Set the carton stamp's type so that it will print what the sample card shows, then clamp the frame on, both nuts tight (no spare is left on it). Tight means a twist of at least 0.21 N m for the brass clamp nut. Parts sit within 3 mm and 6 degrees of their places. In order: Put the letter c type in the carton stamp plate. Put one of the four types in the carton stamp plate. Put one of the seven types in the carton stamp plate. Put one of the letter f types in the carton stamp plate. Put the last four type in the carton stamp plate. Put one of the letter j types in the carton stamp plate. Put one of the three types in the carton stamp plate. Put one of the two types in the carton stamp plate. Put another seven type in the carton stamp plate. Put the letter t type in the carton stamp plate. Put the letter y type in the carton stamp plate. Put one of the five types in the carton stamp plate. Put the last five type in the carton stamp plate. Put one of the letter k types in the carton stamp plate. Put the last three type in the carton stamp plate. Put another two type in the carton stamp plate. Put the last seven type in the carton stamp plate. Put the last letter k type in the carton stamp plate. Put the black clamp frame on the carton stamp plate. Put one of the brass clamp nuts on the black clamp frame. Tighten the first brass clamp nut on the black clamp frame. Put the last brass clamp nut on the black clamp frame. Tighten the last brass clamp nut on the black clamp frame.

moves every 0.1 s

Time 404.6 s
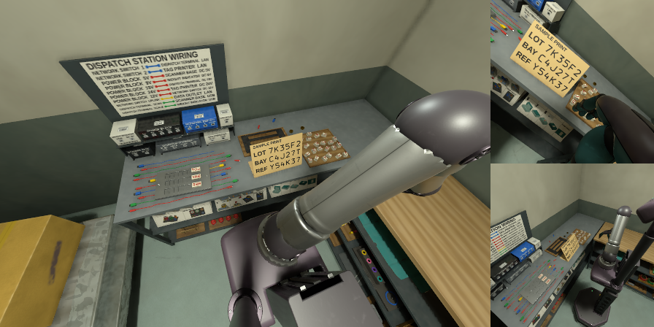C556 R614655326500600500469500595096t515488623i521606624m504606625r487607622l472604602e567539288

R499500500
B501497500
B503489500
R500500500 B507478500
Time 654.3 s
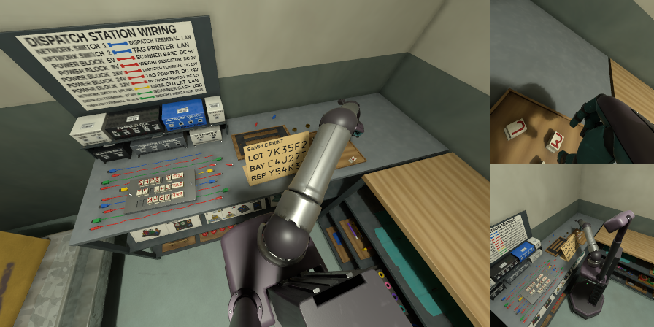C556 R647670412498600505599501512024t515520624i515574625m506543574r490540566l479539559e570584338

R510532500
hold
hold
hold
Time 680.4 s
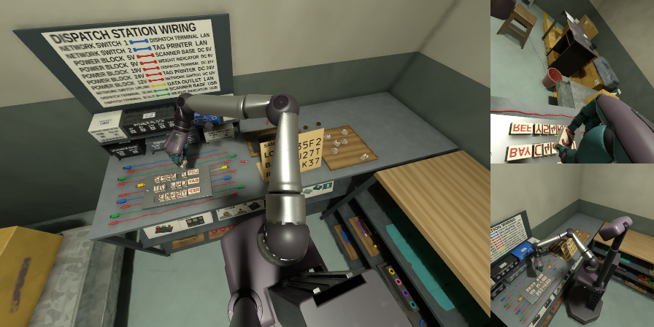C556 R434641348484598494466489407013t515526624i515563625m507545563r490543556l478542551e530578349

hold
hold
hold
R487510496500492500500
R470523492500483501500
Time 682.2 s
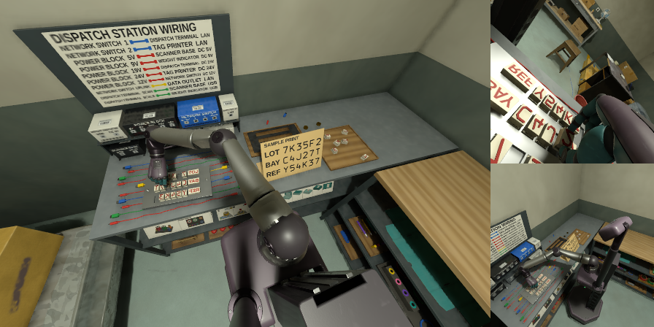C556 R406676341487598485521488403013t515526624i515563625m507545563r490543556l478542551e483608344

R496506498499497492500
R496509497499497492500
R498510496499498494500
R500509497
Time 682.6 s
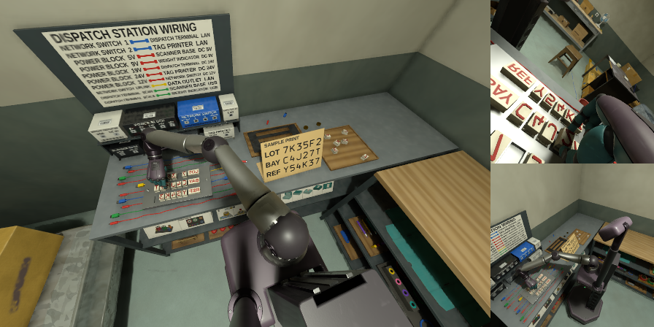C556 R405679340495599484522485404013t515526624i515563625m507545563r490543556l478542551e476612340

R502507498
R503505501
R504503503501500500500
R503502503504500498500
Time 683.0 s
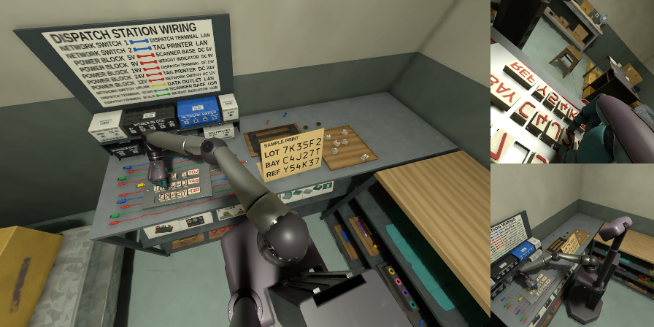C556 R405681341496599484522485404013t515526624i515563625m507545563r490543556l478542551e475614339

R502503501507500495500
R499504496512500491500
R497506494514500489500
R498506495512500491500
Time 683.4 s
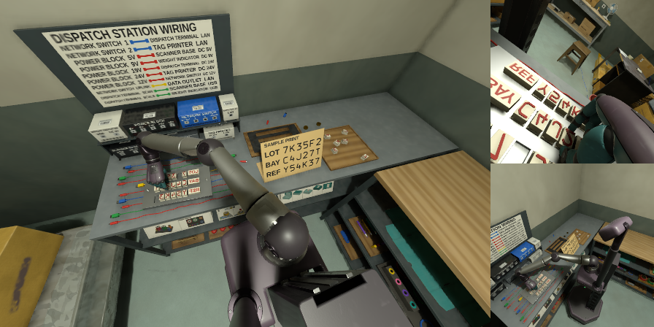C556 R405682341503600493522492403013t515526624i515564625m507545563r490543556l478542551e472612337

R499504496507500494500
hold
hold
hold
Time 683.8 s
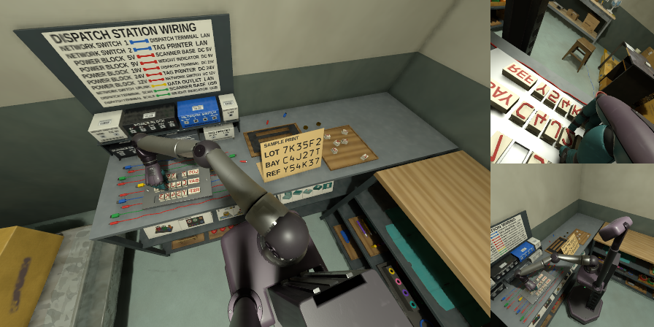C556 R404683340508600499521497402013t515527624i515564625m507545563r490543556l478542551e469612334

hold
Rt501509498i501491498
R502500500t499500500i500499500
Rt500498500i500502500
R502498499t500496500i500504500
R502486499t500492500i500510500m500500502r500499502l500499501
R503471499t500494500i500510499m500499506r501497503l500500503
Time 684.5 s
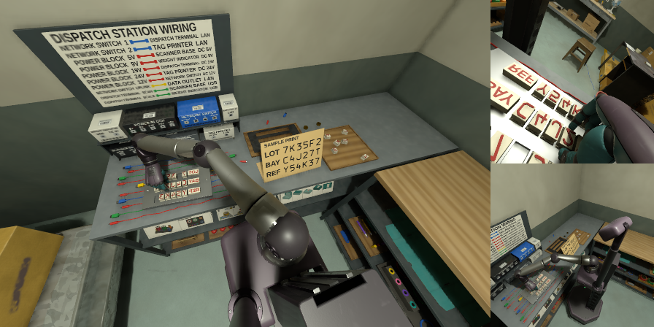C556 R405682340509600499521497402020t515522624i515570626m507545563r490543556l478542552e470611334

R506451500500501500500t500497500i500505499m499500507r500499505l500499504e511474507
R511438502500504500500i500501500m499500506r500499503e521465512
R525429505500511501500m500500506r500500502l501497504
R542426509500519501500r500500502l501498503
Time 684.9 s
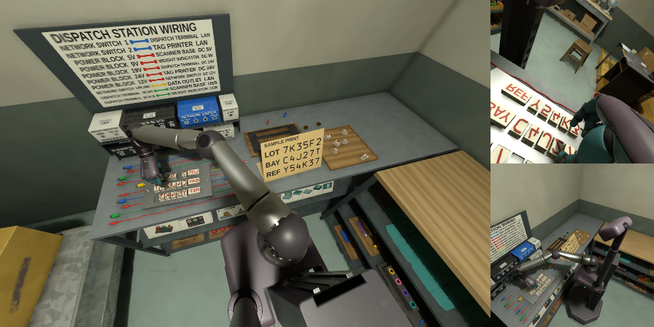C556 R407666341508600499518497402026t515519624i515575625m506544571r490541561l478540556e476601338

R564429513500529501500i500499500m500500502r500500502l501499503
R581436515500537501500m500500501r500500502
R593453515500542501500r500500502
R598471514500545501500r500500502l500500501e632447501
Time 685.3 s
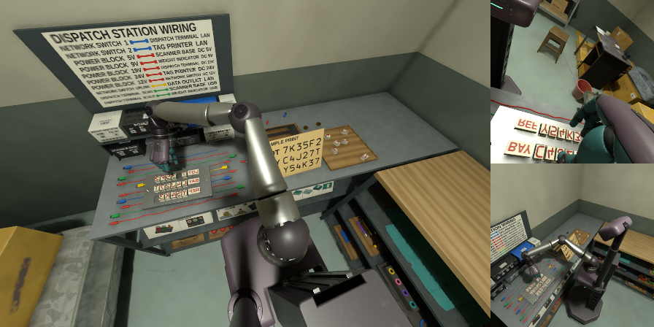C556 R424648345506600498490498400025t515519624i515575625m506544574r490541563l479539559e507580347

R600486514499546501500r500500502e629455485
R601495515500546501500e622461470
R601499515500546501500
R600501514500546501500
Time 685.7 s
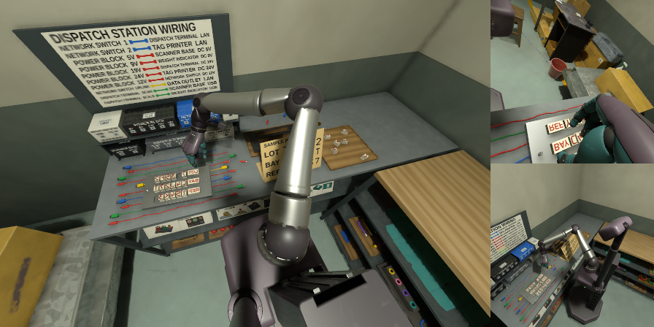C556 R457643350503600496441498419025t515519624i515575625m506544574r490541565l478539560e545566340

R599502515500546501500
R599502516501546501500
R598501516501545500500
R597501515501545500500
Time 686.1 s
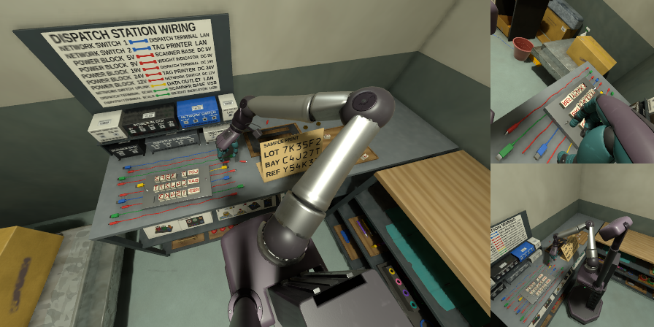C556 R483643354500600496413498451025t515519624i515575625m506544574r490541565l478539560e571557319

R596500514501545500500
R595500513502546500500
R596499512502546499500
R597499512501546499500
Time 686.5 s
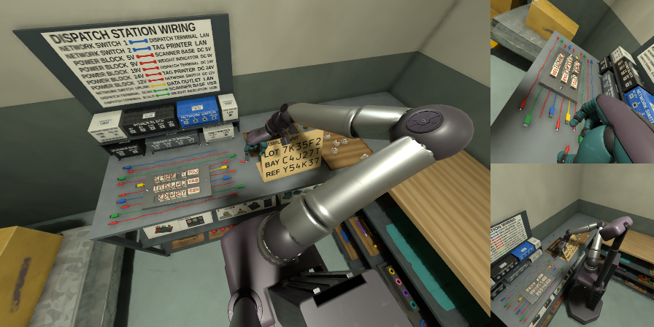C556 R512643359498600498400498497025t515519624i515575625m506544574r490541565l478539560e582551295

R598500513501545499500
R599501514501545499500
R598501516501545498500
R597500517501545498500
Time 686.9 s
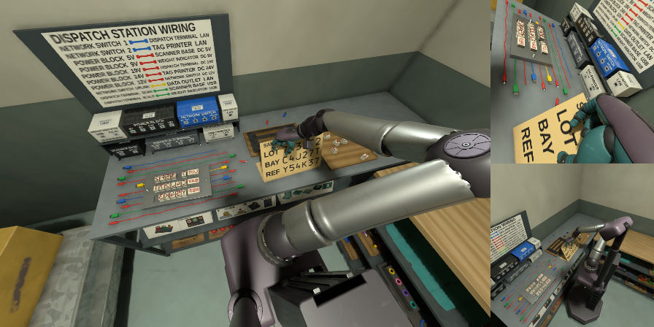C556 R541643364498600500410498544025t515519624i515575625m506544574r490541565l478539560e584548278

R597499518501545498500
R598498518501545498500
R598499517501546498500
R597499517501546498500
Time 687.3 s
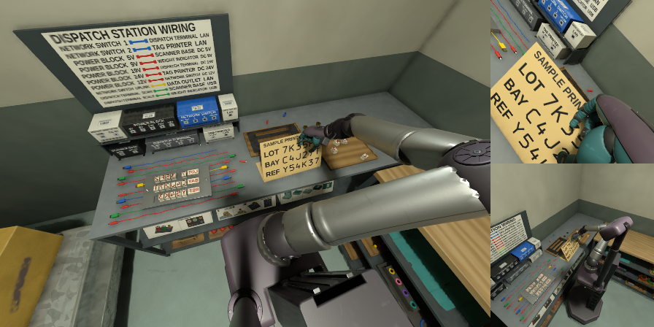C556 R571643369499600501440499580025t515519624i515575625m506544574r490541565l478539560e582547273

R596500516501546498500
R597500516500545497500
R597499516500545497500
R597498516500545497500
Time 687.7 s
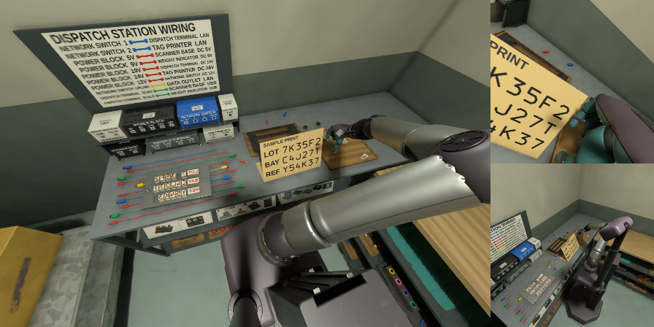C556 R605644374501600500491500600025t515519624i515575625m506544574r490541565l478539560e580546278

R597497517500546497500
R596499518500546497500
R595510519500546498500
R593525520499545497500
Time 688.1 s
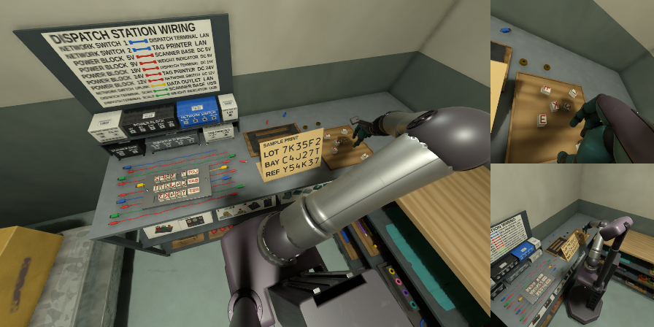C556 R635644379502600499538500592025t515519624i515575625m506544574r490541565l478539560e579548293

R591544519499544497500
R588558518499542497500
R576567516499536497500
R560570513499529497500
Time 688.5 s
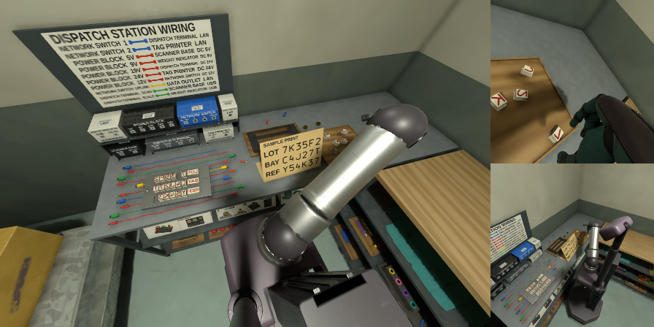C556 R663659383502600496575501566025t515519624i515575625m506544574r490541565l478539560e583565315

R538563509499519497500
R520551505499511498500
R507533502
R501518501500502499500
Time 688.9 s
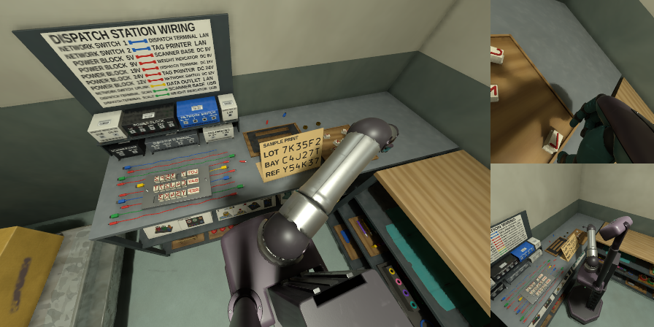C556 R673675384503600495585501553025t515519624i515575625m506544574r490541565l478539560e585583325

hold
hold
hold
hold
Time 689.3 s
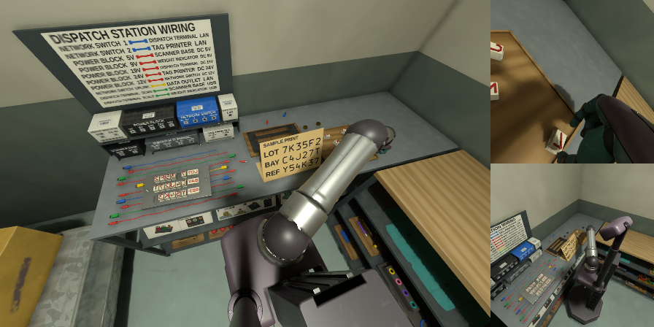C556 R673678385503600495585500552025t515519624i515575625m506544574r490541565l478539560e585584326

hold
hold
R498499499
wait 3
R498506499
R497512500
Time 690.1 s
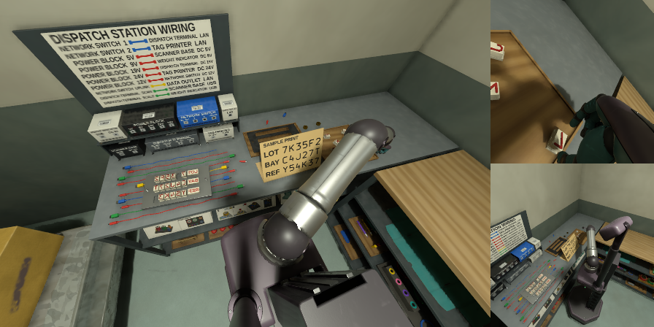C556 R673679385503600495585500552025t515519624i515575625m506544574r490541565l478539560e585584327

R497517500
R498515500
R499510499
hold
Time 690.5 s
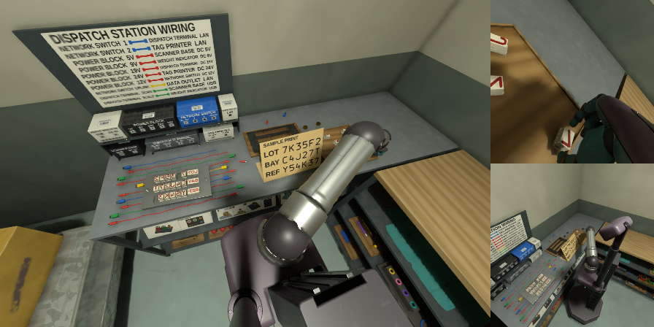C556 R672683385503600495585500552025t515519624i515575625m506544574r490541565l478539560e586587328

hold
hold
hold
R499500499t500505500i500495500
hold
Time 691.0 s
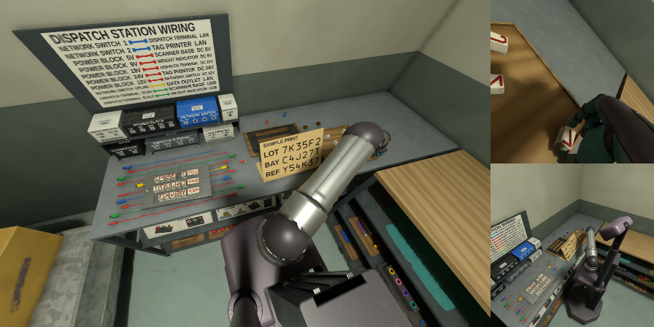C556 R672684385503600495585500552022t515521624i515572625m506544574r490541565l478539560e586587328

R499501499i500495500
Rt500504500i500495500
R499500499i500495500
Rt500504500i500494500
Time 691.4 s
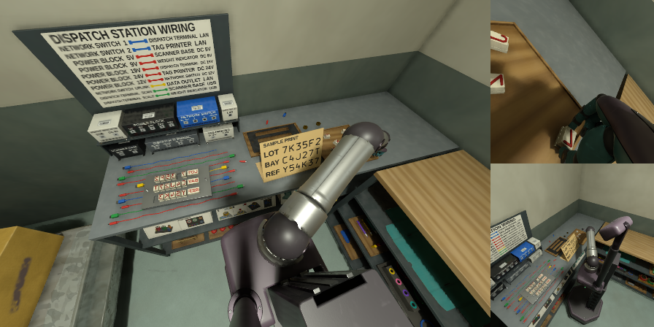C556 R672685385503600495585500552015t515525624i515567626m507544574r490541565l478539560e586588328

Rt500504500i500494500
Rt500503500i500496499
Rt501509498i502490497m500500498r500500499l501501498
Rt502516495i503484494m500500497r500500497
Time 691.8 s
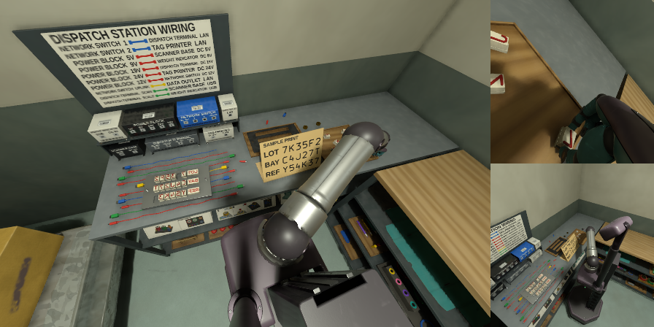C556 R672685385503600495585500552013t515526625i515565626m507544574r490541565l479539559e586587328

Rt502517495i503484495m500500497l501500497
Rt501518495i502483495m500500497r500500497l501500497
R499496499m500500497r500500497
R499484499m500500497r500500497l500500498
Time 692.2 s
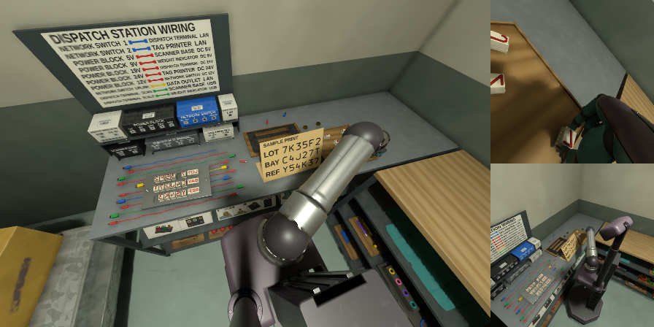C556 R672684385503600495585500552012t515527624i515564626m507544569r490541561l479539555e586587328

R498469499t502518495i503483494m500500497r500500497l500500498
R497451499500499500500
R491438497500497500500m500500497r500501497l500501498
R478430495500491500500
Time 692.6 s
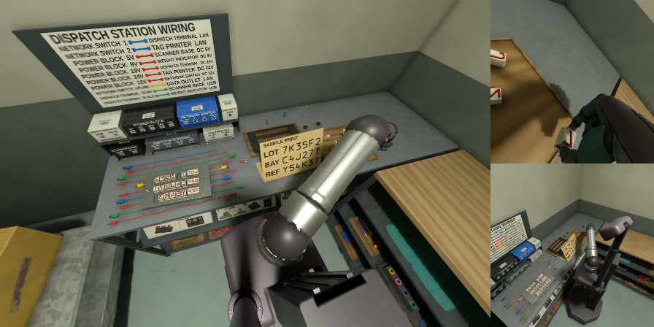C556 R671670385504600495584500553012t515527624i515564625m507544566r490541558l479540553e583580326

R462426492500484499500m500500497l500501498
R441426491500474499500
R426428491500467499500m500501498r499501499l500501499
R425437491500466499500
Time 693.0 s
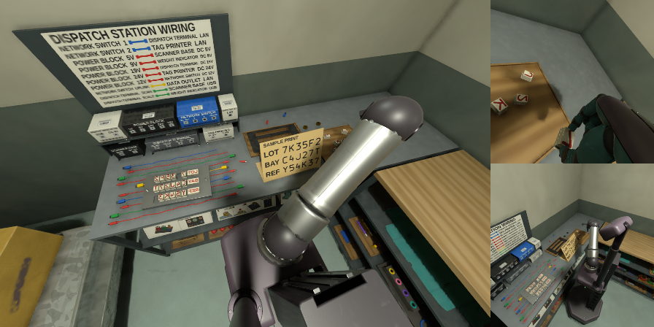C556 R655649383506600496568499573013t515527624i515564625m507545563r490542556l478541551e577558314

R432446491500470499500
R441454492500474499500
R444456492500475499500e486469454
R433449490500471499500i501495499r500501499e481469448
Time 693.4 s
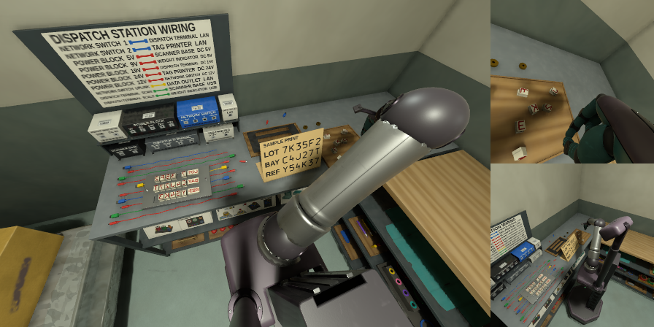C556 R636634381508600498545498589000t516540621i517551621m507545563r490542556l478541551e571545298

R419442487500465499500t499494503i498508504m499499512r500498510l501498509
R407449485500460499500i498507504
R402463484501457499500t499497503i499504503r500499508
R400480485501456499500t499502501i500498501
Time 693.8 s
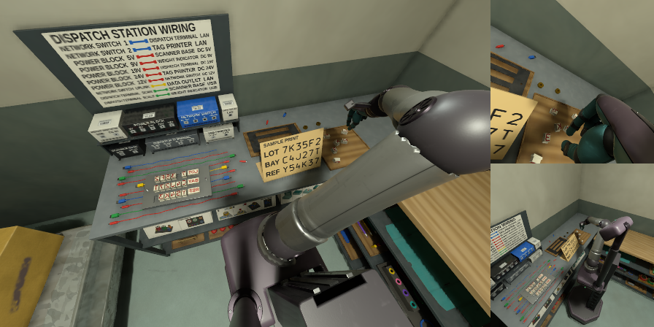C556 R610620378510599502506497600001t515535624i516557626m506544574r490540566l479539560e563535282

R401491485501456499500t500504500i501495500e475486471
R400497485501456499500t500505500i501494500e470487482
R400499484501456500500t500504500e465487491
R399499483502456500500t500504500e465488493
